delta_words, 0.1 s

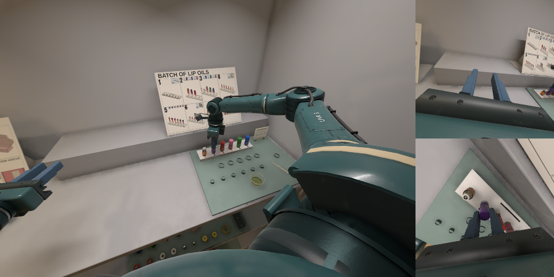R 33 453 536, -1 100 1, 24 0 97, 21. L -435 294 251, -13 14 98, 99 0 13, 32. Base. Head -37 38. Camera 538, 0 61 79, 100 0 0

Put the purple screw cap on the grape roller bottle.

R down 5 near 2 tipnear 1 cw 30 close 9 L away 1 B500500500 E501500
